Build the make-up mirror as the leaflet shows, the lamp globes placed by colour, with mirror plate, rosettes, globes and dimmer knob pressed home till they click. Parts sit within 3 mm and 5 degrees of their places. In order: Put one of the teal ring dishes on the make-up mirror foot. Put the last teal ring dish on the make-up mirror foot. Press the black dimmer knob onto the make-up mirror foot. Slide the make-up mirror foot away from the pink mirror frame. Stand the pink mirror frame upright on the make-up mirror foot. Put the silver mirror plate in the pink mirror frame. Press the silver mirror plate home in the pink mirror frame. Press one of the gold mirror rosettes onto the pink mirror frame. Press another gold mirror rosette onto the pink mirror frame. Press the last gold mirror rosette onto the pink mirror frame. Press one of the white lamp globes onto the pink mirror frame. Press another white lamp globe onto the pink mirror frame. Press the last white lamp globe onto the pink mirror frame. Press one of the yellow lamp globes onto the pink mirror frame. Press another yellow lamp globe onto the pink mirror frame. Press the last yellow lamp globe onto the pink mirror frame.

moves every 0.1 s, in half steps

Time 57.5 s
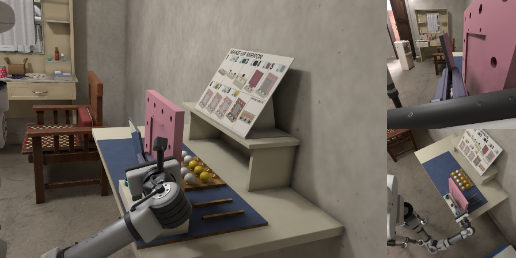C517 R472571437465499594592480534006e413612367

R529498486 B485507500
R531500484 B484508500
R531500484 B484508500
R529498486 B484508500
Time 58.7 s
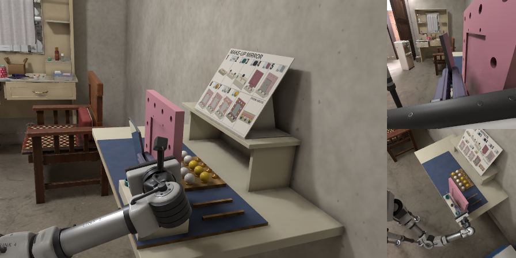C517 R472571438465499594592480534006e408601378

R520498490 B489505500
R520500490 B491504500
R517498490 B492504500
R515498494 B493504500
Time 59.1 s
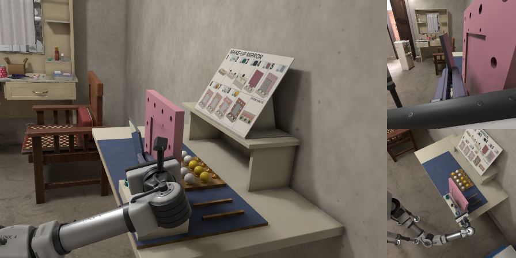C517 R472571437465499594592480534006e407599381

R512498496 B493503500
R509500496 B495503500
R506500495 B496502500
R506500498
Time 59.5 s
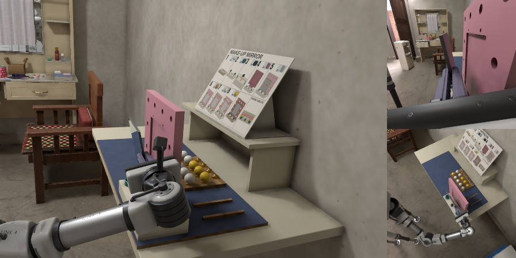C517 R472571438465499594592480534006e406597383

B498500500
hold
hold
hold
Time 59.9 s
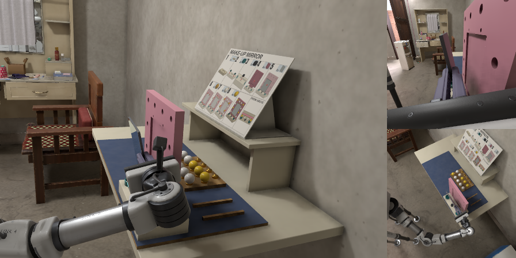C517 R472571438465499594592480534006e406597383

R501500502
R506500505503500500500
R511502512503502500500
R517504512503502500500
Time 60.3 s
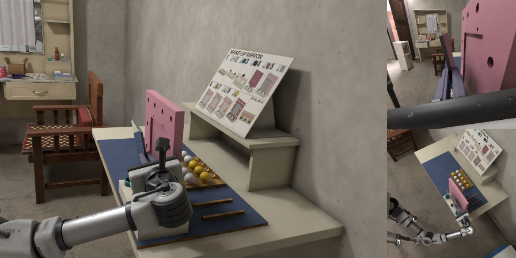C517 R474572439466498594592479533006e407597383

R520502510
R518500507
R512498506
R506498505
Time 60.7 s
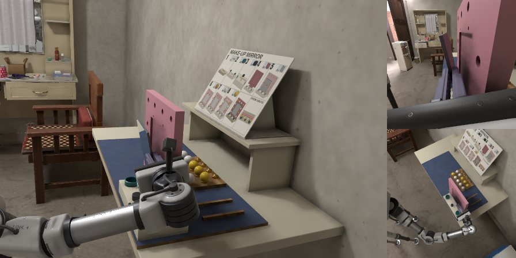C517 R477572441466498594592479533006e409596385

R502500506
R499500506
R499500506
R501500504503496500500
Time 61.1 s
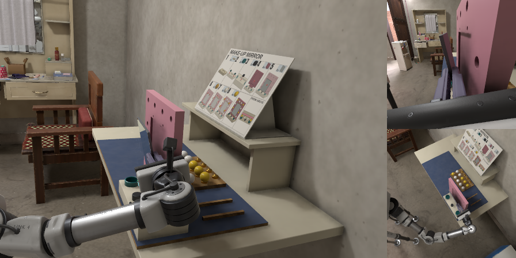C517 R477572442466499594592479533006e410596386

R505500504503494500500
R508498504501494502500
R508498501501496502500
R506500501
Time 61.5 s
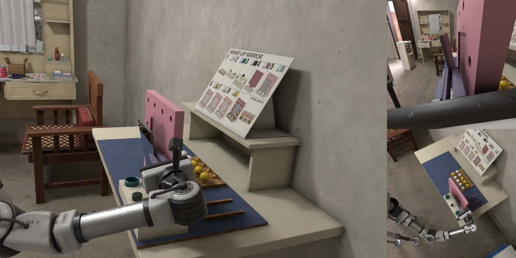C517 R479572442462498593591480537006e413594388

R504500499
R503500498502500499500
R502502499
hold
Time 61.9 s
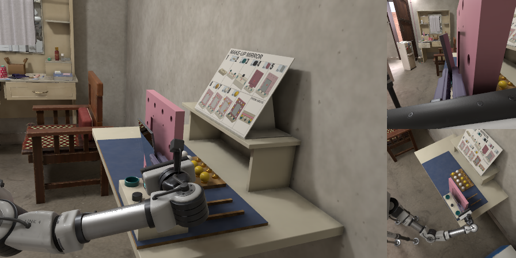C517 R479573442462498592591479537006e413594388

hold
hold
R502500499499500498508
R503500500497502500500
R502500499500516500500
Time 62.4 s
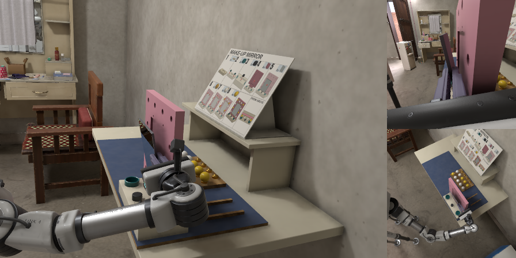C517 R480573442463498593591480536006e413594388

R502500499503530500500
R502498499505538504508
R506498501506540505508
R504498499508540507508
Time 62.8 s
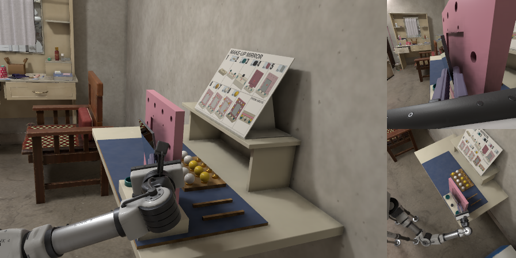C517 R480572442489495599598482510010e402603383

R502500496508540504508
R500500497507538502508e433546490
R500500497507538502508
R500500497508538504508
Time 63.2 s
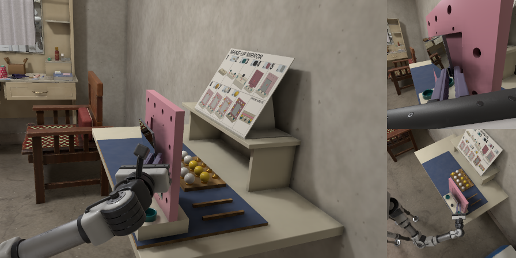C517 R480572441517490598597484481012e389612381

R503500498506538505514
R504500499505538506506
R504500499502538506497
R506500498504538505500
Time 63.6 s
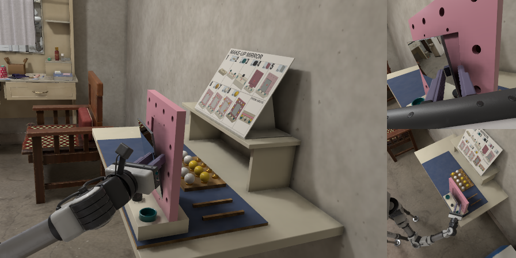C517 R481572441544488589588489455026e376621383

R506500498505538506500
R506500498503538508497
R507500500502538509500
R507500502500538510500
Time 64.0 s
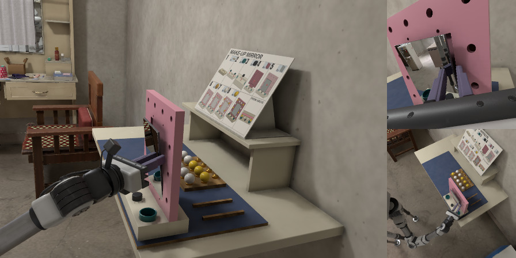C517 R483572441568489573573495431020e367624383

R507500502500538510500
R505500504500538510500
R505500504498536511500e498516514
R507500502497538510500
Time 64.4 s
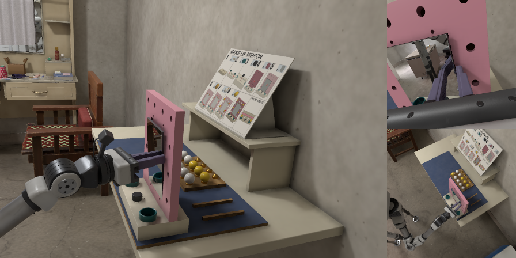C517 R484572442585496552552499415020e363622381

R508502501497538510503
R502510506499522508503
R492522516499502506503
R484526535498488501503
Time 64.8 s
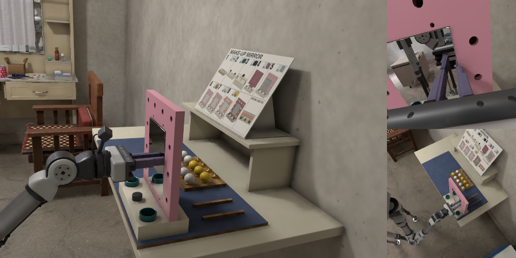C517 R483575445591500542542500409023e365631391

R477526552500482500503e484500495
R473526560500478500497
R472526559500478500500
R477520550500482500500
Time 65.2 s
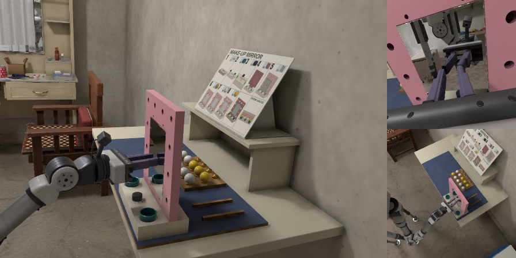C517 R477580457584499555555500416020e362631390

R484514539500486500496
R495506524498490501500
R501502512
R505500506
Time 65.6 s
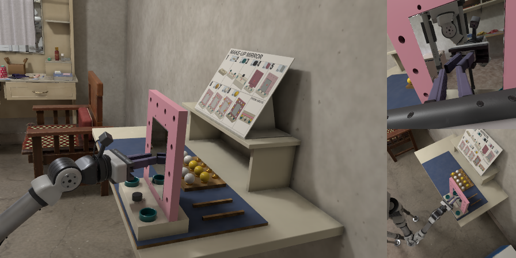C517 R476581461581500559559500419019e362630389

R506502505
hold
R505502504
R505502504
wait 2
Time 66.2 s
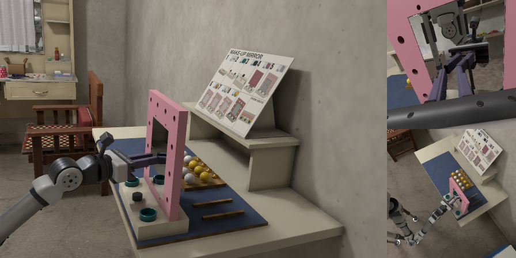C517 R477581461581500559559499419019e363630389

R502502503
R500502503
R496502501
R493502500500498503512
R489500498493488508500
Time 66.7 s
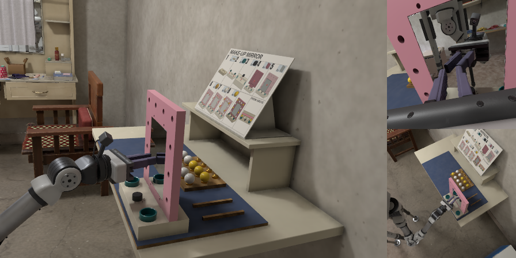C517 R476582461580502560560500420019e362630389

R484500502484474515500
R478500501476462521500
R475500504474456525500
R473500508476452521500e550404447
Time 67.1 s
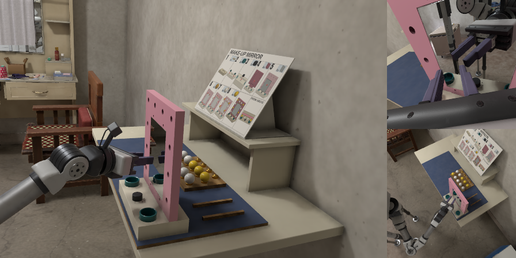C517 R471582462559524577580499440031e368608370

R472500516478448517500e559438478
R473500520481446512500
R474498522485448506500
R480498517491458504500
